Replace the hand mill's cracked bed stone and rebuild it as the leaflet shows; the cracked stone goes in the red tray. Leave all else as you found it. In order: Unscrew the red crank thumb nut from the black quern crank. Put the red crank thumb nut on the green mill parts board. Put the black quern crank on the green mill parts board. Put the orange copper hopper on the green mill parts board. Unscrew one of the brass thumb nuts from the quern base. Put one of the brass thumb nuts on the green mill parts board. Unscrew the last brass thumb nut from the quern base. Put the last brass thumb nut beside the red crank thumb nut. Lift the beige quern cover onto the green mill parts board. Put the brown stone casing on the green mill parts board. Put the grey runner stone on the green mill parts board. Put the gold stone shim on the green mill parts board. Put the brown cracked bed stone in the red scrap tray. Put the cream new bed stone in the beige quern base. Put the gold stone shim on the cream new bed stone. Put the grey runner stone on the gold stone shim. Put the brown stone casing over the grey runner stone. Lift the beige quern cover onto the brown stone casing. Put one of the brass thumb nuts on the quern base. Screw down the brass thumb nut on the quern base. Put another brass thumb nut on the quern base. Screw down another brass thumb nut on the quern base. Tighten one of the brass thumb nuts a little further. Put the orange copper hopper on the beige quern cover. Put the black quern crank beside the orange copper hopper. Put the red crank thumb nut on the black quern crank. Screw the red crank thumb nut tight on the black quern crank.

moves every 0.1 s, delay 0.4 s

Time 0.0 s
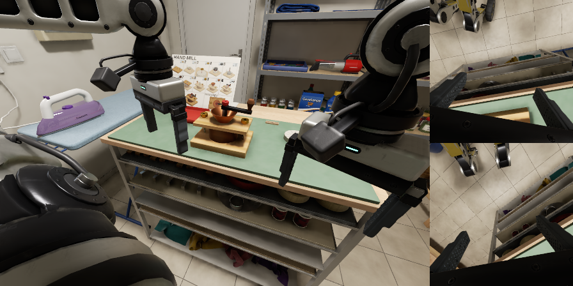C534 R540559294500600500430500571110e590522245 L473552331500600500430500571110e407496302 E545534

hold
R500498500 L500498500
R500492500e500492500 L500492500e500492500
R500485500e500484500 L500485500e500484500
R500479500e500479500 L500479500e500479500
R500474500e499477500 L500474500e500478499
R500474500e499477500 L500474500e500478499
R500478500e500479500 L500479500e500479500
R500481500e500480500 L500481500e500480501
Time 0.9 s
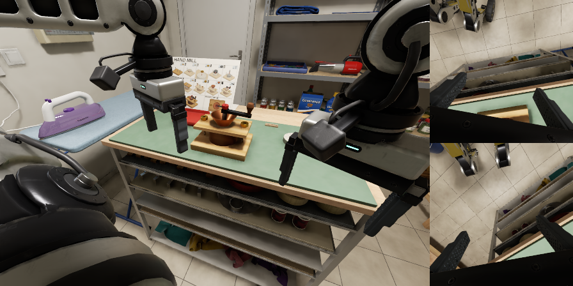C534 R540558294500600500430500571110e590521245 L473552331500600500430500571110e407496302 E545534

R500480500e500479500 L500480500e500480500
R500480500e500480500 L500480500e500480500
R500480500e500480500 L500480500e500480500
R500481500e500480500 L500481500e500480500
R500481500e500480500 L500481500e500480500
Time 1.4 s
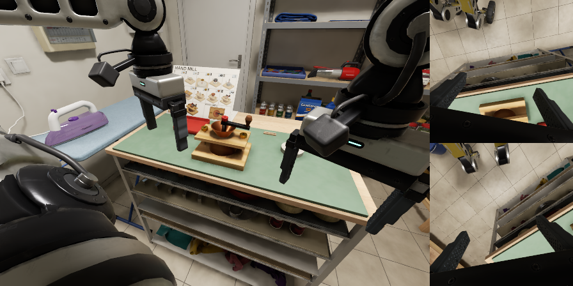C534 R540557294500600500430500571110e590521245 L473550331500600500430500571110e407496302 E545534

R500484500e501482500 L500484500e500481501
R500490500e501488500 L500490500e499485501
hold
hold
hold
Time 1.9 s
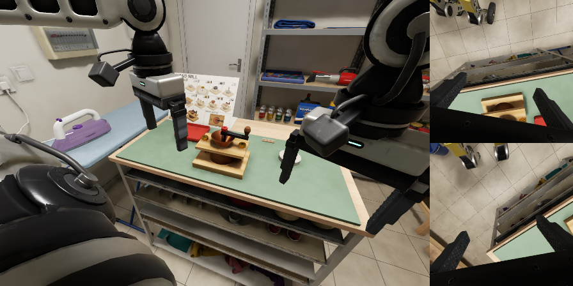C534 R540557294500600500430500571110e590521245 L473551331500600500430500571110e407496302 E545534

hold
hold
B500500502
B500500507
B500500516
B500500526
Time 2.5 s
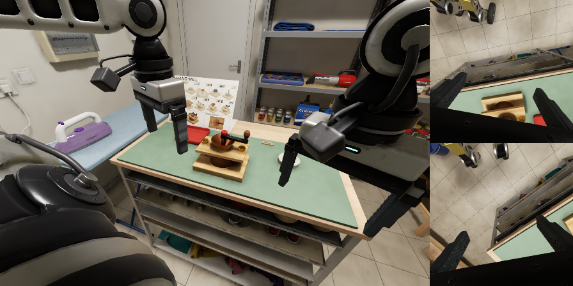C534 R540559294500600500430500571110e590522245 L473552331500600500430500571110e407496302 E545534

L499500500 B500500535
B500500543
B500500551
R499500500 B500500558
L499500500 B500500564
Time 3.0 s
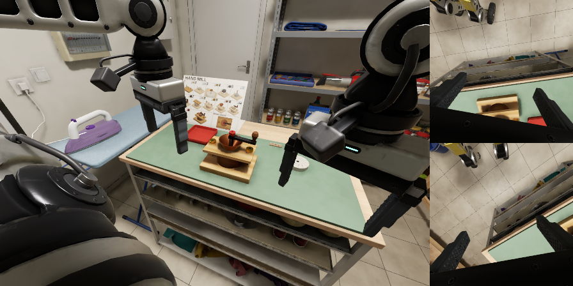C534 R540559294500600500430500571110e590522245 L473552331500600500430500571110e407496302 E545534

B500500569
B500500574
B500500577
B500500580
B500500581
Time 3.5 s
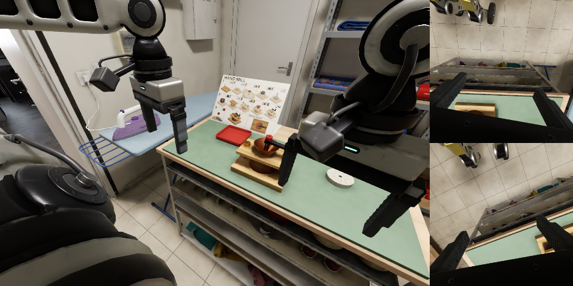C534 R540559294500600500430500571110e590522245 L473552331500600500430500571110e407496302 E545534

B500500582
B500500581
B500500579
B500500576
B500500572
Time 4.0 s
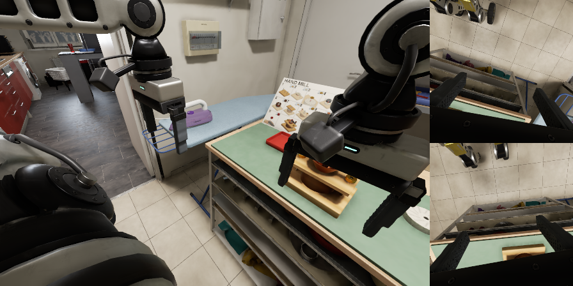C534 R540559294500600500430500571110e590522245 L473552331500600500430500571110e407496302 E545534

B500500567
B500500561
B500500555
B500500548
B500500540
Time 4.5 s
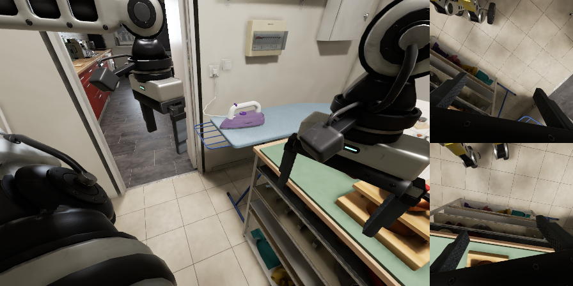C534 R540559294500600500430500571110e590522245 L473552331500600500430500571110e407496302 E545534

B500500531
L501500500 B500500522
R501500500 B500500513
B501500503
L501499500 B508500491
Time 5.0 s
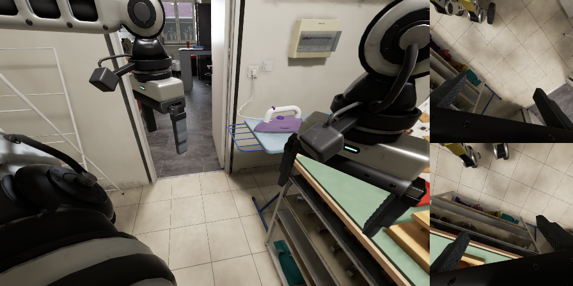C534 R540559294500600500430500571110e590522245 L473552331500600500430500571110e407496302 E545534

B520500476
R503501501 B534499462
L504501502 B545498449
L503501501 B553497439
B558496432
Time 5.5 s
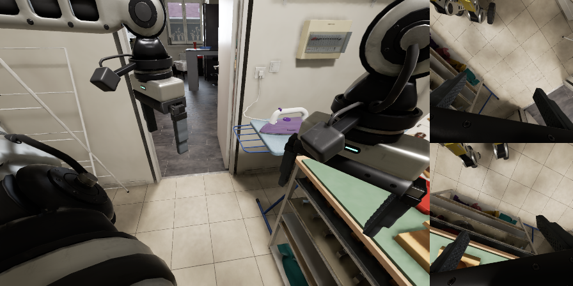C534 R540558294500600500430500571110e590522246 L474552331500600500430500572110e407496301 E545534

L501500500 B561496429
B562496428
B560496431
B555497437
B547497446
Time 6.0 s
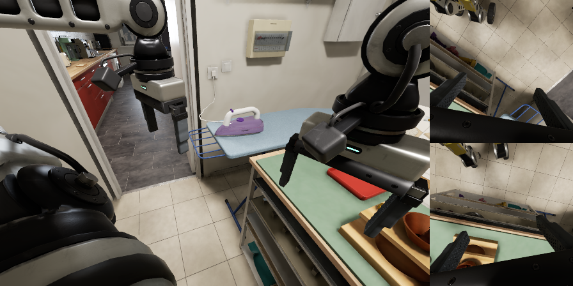C534 R541559294500600500430500571110e591522245 L474552331500600500430500571110e408496302 E545534

B536498457
B525499470
B513500484
R497499499 L497500499
hold
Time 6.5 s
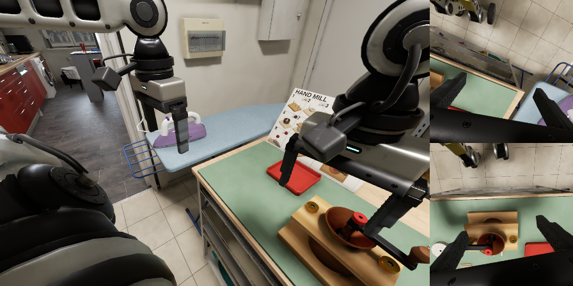C534 R540559294500600500430500571110e588522245 L474552331500600500430500571110e404496299 E545534

hold
hold
hold
hold
hold
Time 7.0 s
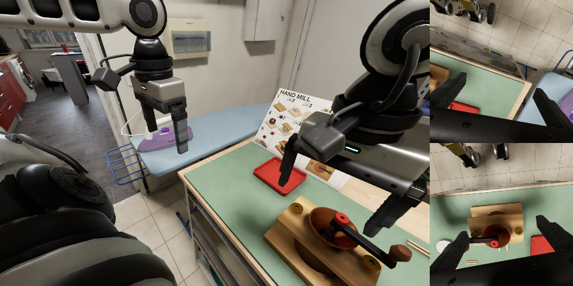C534 R540558294500600500430500571110e591522246 L474552331500600500430500571110e408496303 E545534

E497501
E481506
E452514
E418524
E388533
E371538
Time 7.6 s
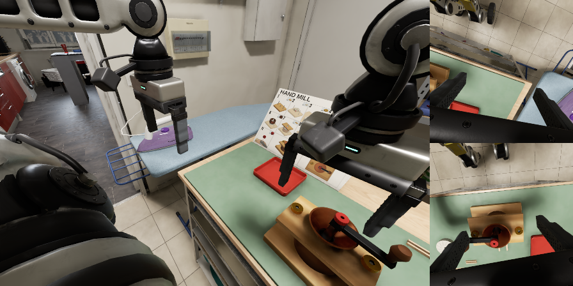C534 R540558294500600500430500571110e590522246 L473552331500600500430500571110e407496302 E545534

E367539
E380536
E406528
E441517
hold
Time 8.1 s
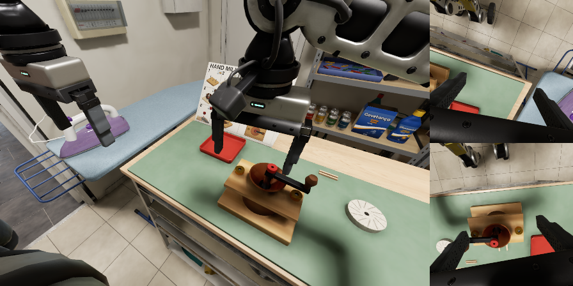C543 R504556307500600500404500528110e572519289 L428549307500600500404500528110e384493249 E516542

hold
hold
hold
hold
hold
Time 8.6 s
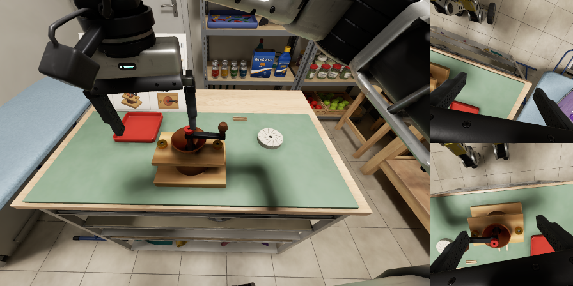C549 R474554304500600500401500488110e543517314 L404547274500600500401500488110e387491204 E493549

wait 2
L500501502502500500500
L500501505504499500500
L499501508505498500500
L499501510507498500500
L500502513510498499500
L500501515512497499500
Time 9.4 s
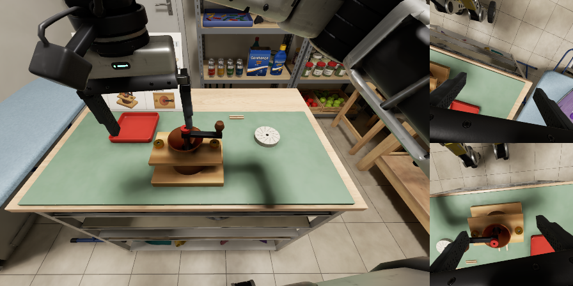C549 R473554304500600500401500487110e542517315 L404548274500600502401500487110e387491202 E492549

L500500518513497499500
L501498521515497499500
L502496524517497498500
L503494525519498498500
L504491527521499497500
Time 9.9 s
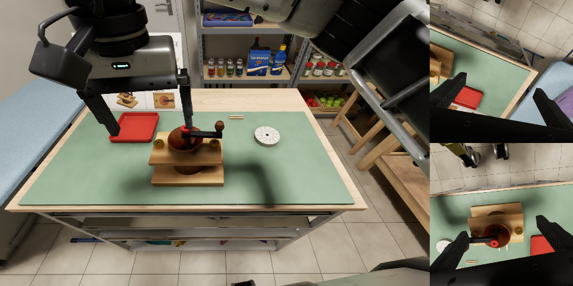C549 R473554304500600500401500487110e542517315 L404548281501598522402505482110e385495200 E492549

L505486529523500497500
L506481530525502498500
L509476531527505499500
L510470531529509502500
L511464531531512507500
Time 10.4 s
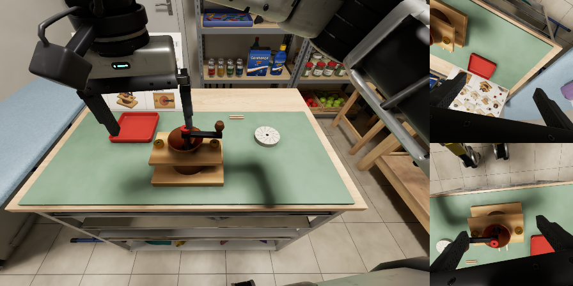C549 R473554304500600500401500487110e542517315 L405545294504586552403515482110e384501197 E492549

L512459529533515515500e490520505
L512457525533517522500e489520508
L512458521532518528500e490517511
L512461517531516534500e490515513
L512464514530513538500e490513516
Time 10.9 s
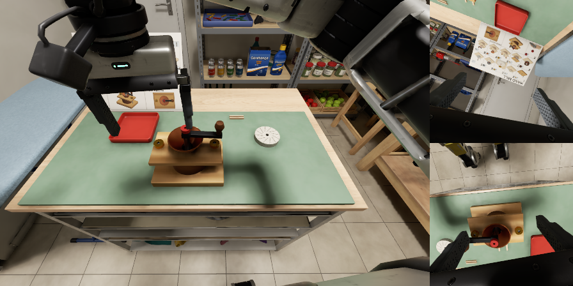C549 R473554304500600500401500487110e542517315 L410529311512548587401513507110e381509195 E492549

L513468511530511541500e490513516
L515471508531510543500e491513518
L518474505532508544500
L520478503533507545500
L523483501534506547500
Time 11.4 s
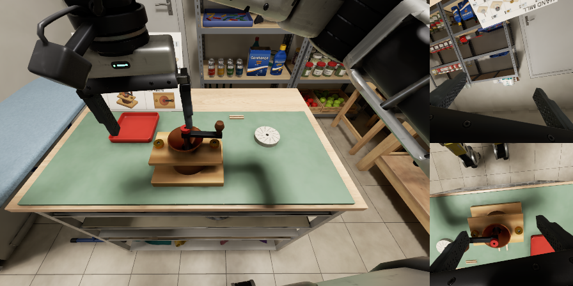C549 R473554304500600500401500487110e542517315 L418506321528501596426437522110e374519204 E492549

L524488500536504547500
L525493498537504547500
L526498498539503547500
L525505498540503548500
L525511498541503548500
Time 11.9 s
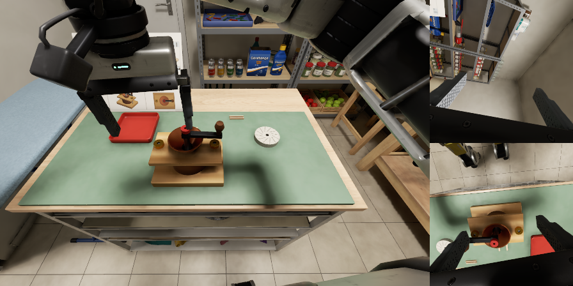C549 R473554304500600500401500487110e542517315 L430496322552476582502404472110e370527215 E492549

L524520500541504547500
L522526501542505547500
L520531501541507546500
L518536500539510544500
L516540500537513543500e502504525
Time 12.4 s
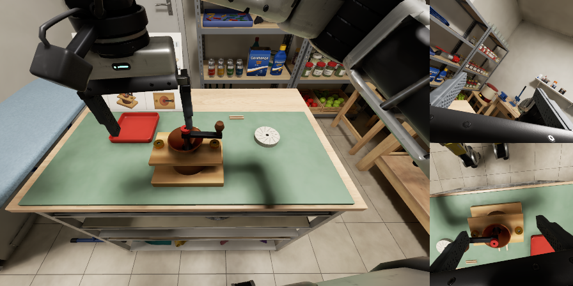C549 R473554304500600500401500487110e542517315 L444500321578481559556481419110e369533228 E492549

L513543499534516542500e504501525
L510543497532519541500e504500524
L505544495529522539500e505500524
L500543494526524538500e506498524
L495541495523526537500e506496523
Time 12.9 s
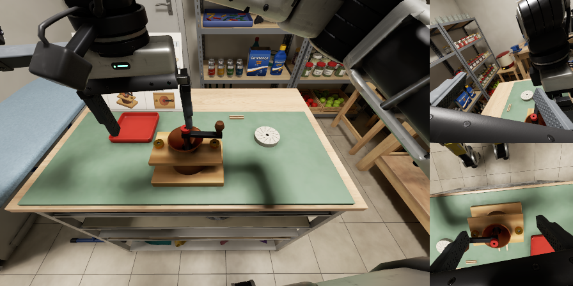C549 R473554304500600500401500487110e542517315 L453520321591517537514574434110e370536242 E492549

L490537495520527535500e506493521
L486533495516526532500
L482527495513525530500
L480522496510524528500
L478517497508523526500e507489514
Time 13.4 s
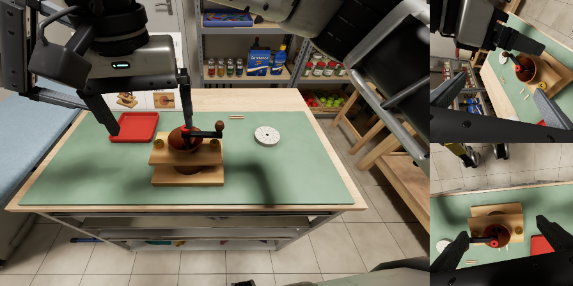C549 R473553304500600500401500487110e542517315 L452542319575564517437577487110e373534254 E492549

L478512498505521524500e507489514
L478508499504519522500e507491513
L480505500502517520500
L481502500501515517500
L483501499500512515500
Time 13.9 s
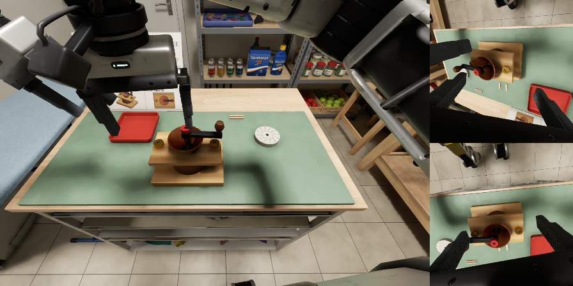C549 R473554304500600500401500487110e542517315 L441554317539592505413535534110e377531262 E492549

L485499499500510513500
L487498500500509511500
L490498500499507508500
L493498500499505506500
L496499500500503504500
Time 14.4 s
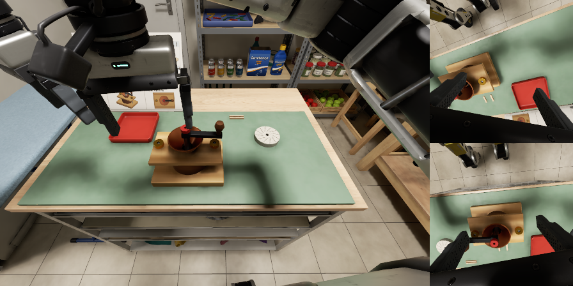C549 R473553304500600500401500487110e542517315 L431555317510599501418508557110e380527267 E492549

hold
hold
R501500500499501500500 L500500500
R505501502496506500500e506496500
R510502504491513499500e515492500
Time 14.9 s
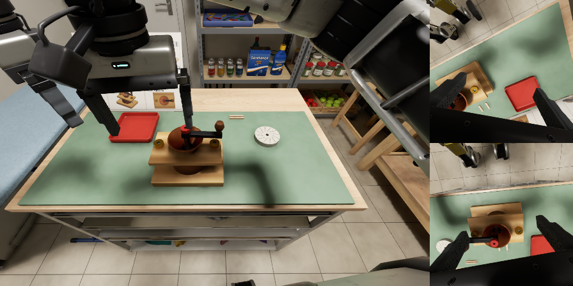C549 R473553304500600500401500487110e542517315 L428554317500600500423500564110e381526269 E492549

R516503506485521500500e526492501
R521503508480527502460e535503503 L501500500
R523504509478530505460 L510503502e504495505
R522505510477532507461 L521507505500500500460e508491510
R521505512478532510500 L534510509500500500460
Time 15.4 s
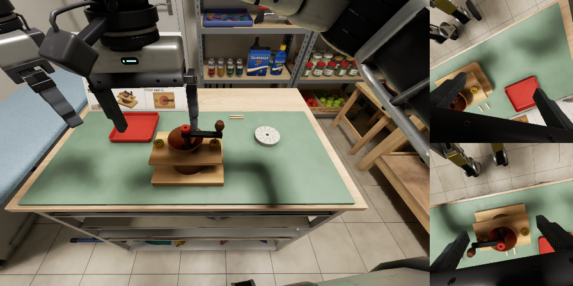C549 R478554305499599487400500506110e549514315 L428554317500600500423500564110e381526269 E492549

R520505513480532512500 L543513511500500500460
R520506514481532514500 L549515512500500500469
R520507515483532517500 L551515512
R520508516486532519500 L552516512
R520509518488532520500 L552515512
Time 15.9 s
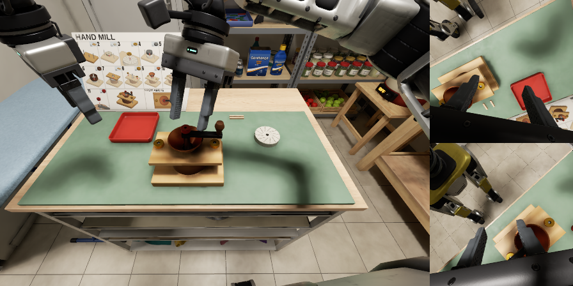C549 R489557311467584458421499561050e575527314 L441558320500600500423500564061e387524277 E492549

R520512520491532522500 L550515512e539500526
R520515521493532523500 L545514511
R520521520496530522500 L534510509
R519525518499527519500 L523507506
R513525513500518512500 L511503503
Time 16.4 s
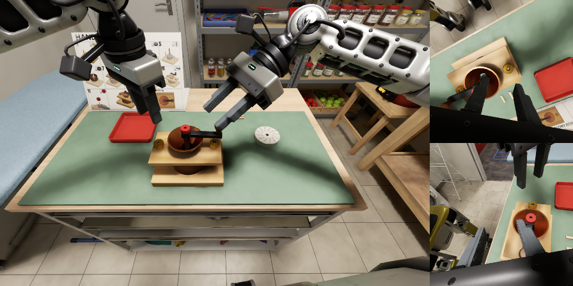C549 R499561319423556471465500594050e600540301 L467566326500600500423500564040e403525290 E492549

R506522507500509506500 L503501501
R502513503
hold
hold
hold
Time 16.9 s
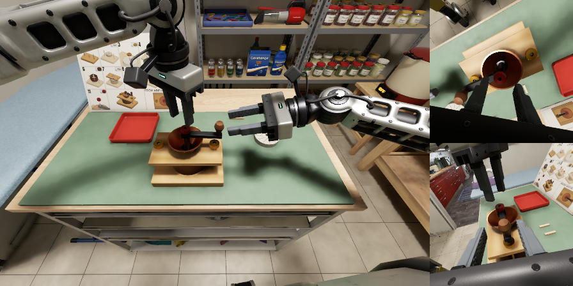C549 R508574328404526510511500599050e617552277 L480570329500600500423500564040e416526298 E492549

R493501501
R486502501
R482502502e491502514
R482502502
R487503501
R493505500
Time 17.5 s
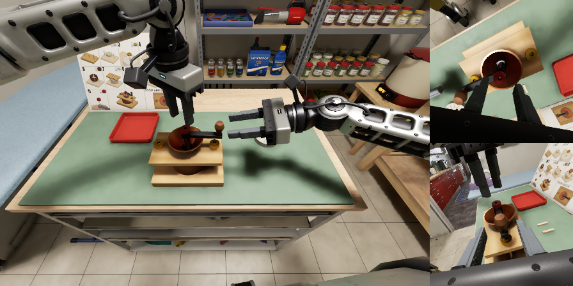C549 R507575328404526511511500599050e615553279 L480570329500600500423500564040e416526297 E492549

hold
hold
R500500500500500500467
hold
hold
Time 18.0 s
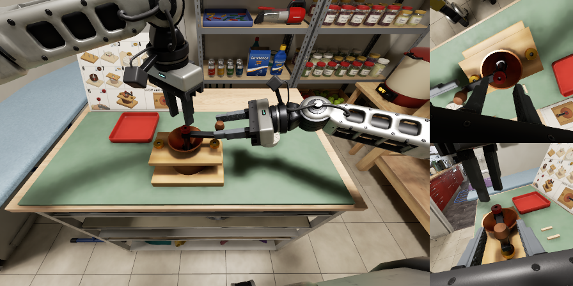C549 R500577329404526511511500599050e612554283 L480570329500600500423500564040e416526297 E492549

hold
hold
hold
R500500500500500500490
R499499500500500498500
R498498500500500497500
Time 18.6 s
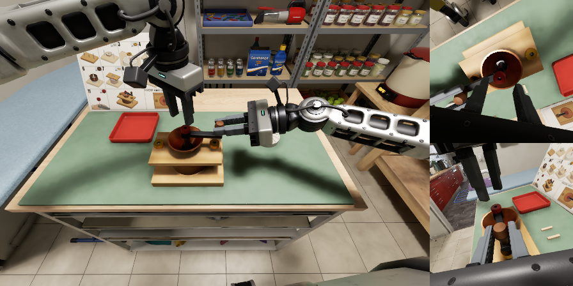C549 R500577329404526511511500599023e612554283 L480570329500600500423500564040e416526297 E492549

R497497500500500496500
R497497500500500496500
hold
hold
hold
hold
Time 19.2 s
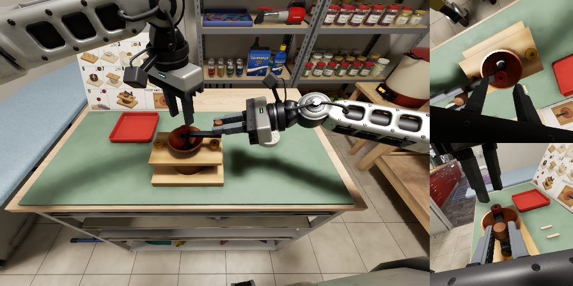C549 R499576329406531511511500599023e612550286 L480570329500600500423500564040e416526297 E492549

hold
R499499499
hold
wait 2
L500506499
L499513499
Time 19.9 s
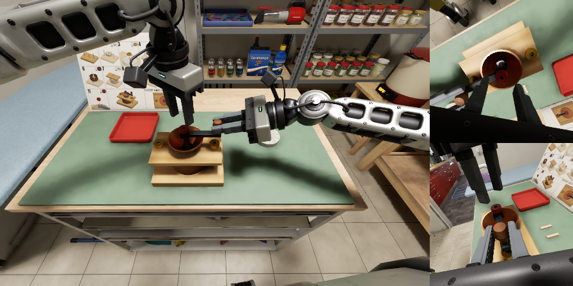C549 R498576329406532511511500599023e612550286 L480570329500600500423500564040e416526297 E492549

L499518499
L499519499
R500500500 L499516500
L500513500
L500507500
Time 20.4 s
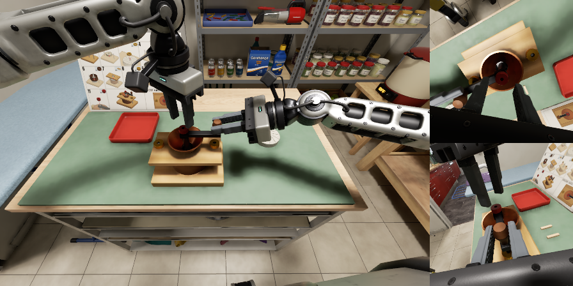C549 R498576329406532511511500599023e612550286 L480573329500600500423500564040e416529297 E492549

hold
L500500500
L500500500500499500476
hold
hold
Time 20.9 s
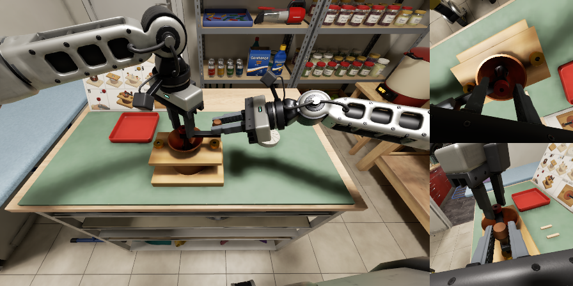C549 R498576329406532511511500599023e612550286 L480580329500600500423500564040e415531297 E492549

hold
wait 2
L500500500500477501490
L500500500500453501500
L500500500500444500500
L500500500500443500490
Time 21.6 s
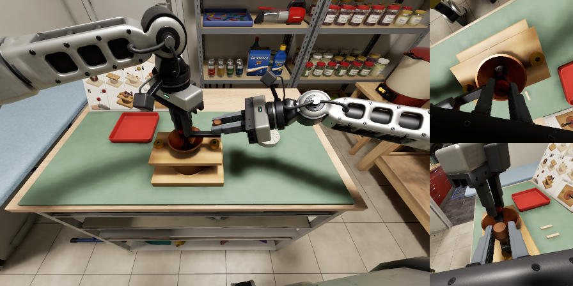C549 R498576329406532511511500599023e612550286 L480580329500600500423500563023e415531297 E492549

L499500500500442500490
L499500500501442500500
L499500500501443500500
L499500500500443501500
L499500500500443501500e500496500
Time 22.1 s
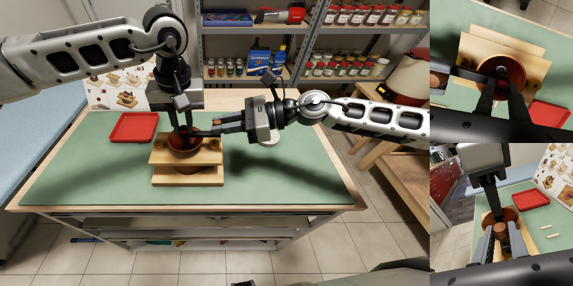C549 R498576329406532511511500599023e612550286 L480580329500600499404500471021e415531297 E492549

L499500500500443501500
L499500500500443501500
L498501500500443501500
L498500500500443501500
L498500499499443501500
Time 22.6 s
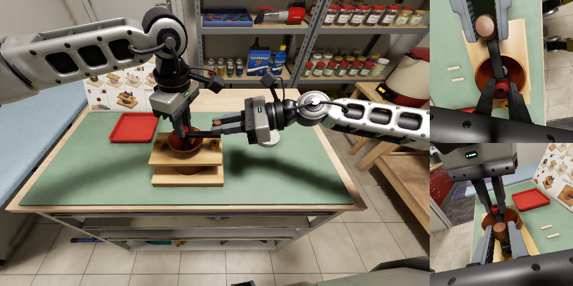C549 R498577329406532510511500599023e611551286 L480581329500600500479500402021e415531297 E492549

L499500499499443501500
L499500499499443501500
L499500499499443501500e501495500
L499500499499443501500
L499500498499443501500
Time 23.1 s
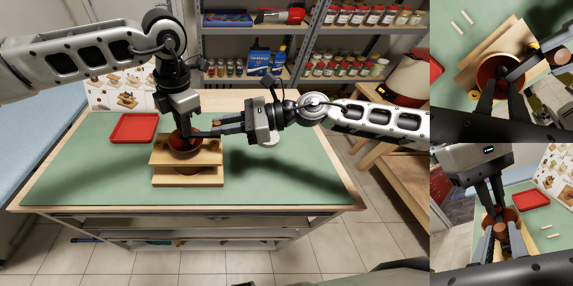C549 R498577329406532510511500599023e611551286 L480581329501600500568500427021e415531297 E492549

L499500499499443501500
L499500499499443500500
L500500499499443500500
L500500499500443501500
L500500499499443501500
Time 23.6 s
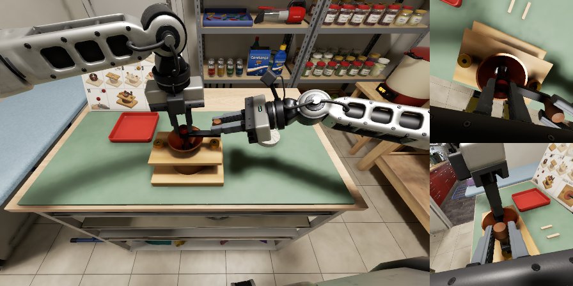C549 R498575329406532510511500599023e612550286 L480580329500600500594500535021e415529297 E492549

L500500499499443500500
L500500499500446500500
L500500499500466500500
L500500499499488500500
hold
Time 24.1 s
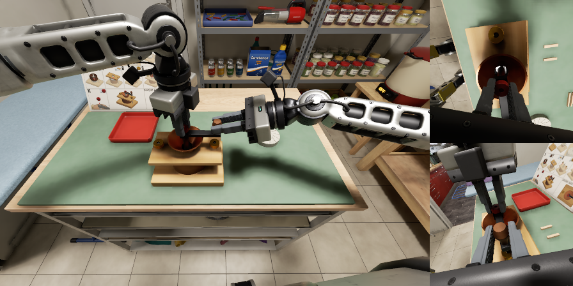C549 R498576329406532511511500599023e612550286 L480580329500600500515500599021e415528297 E492549

hold
L500500499499525500515
L500500499499550500511
L500500500500559500500
L500500501500560500500
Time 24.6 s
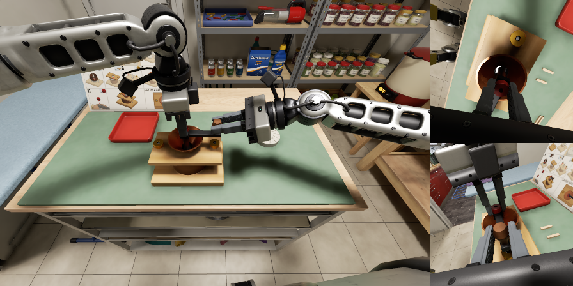C549 R498576329406532511511500599023e612550286 L480580329500600500484500599021e415528297 E492549

L500500501500560500500
L500500500500560500500
L500500500500560500500
L500500500500560500500
L500500500500559500500
